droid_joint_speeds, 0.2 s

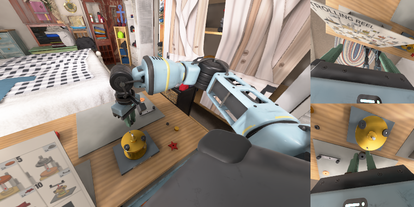R joints 123 37 -90 105 -85 91 -136, 489 -156 151, 1 1 -100, -41 91 0, 21. L joints 4 137 40 105 133 -86 40, 436 283 338, 0 0 -100, 0 -100 0, 110. Torso joints 407. Base. Head -38 39. Camera 181 -52 503, 61 -48 -63, -62 -79 0

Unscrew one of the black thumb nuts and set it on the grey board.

[0.06, 0.34, 0.03, -0.14, 0.02, 0.12, 1.30, 0.88, 0.01, 0.00, 0.00, 0.00, 0.00, 0.00, 0.00, 0.00, -0.001, 0.000, 0.000, 0.00, 0.00, 0.00]
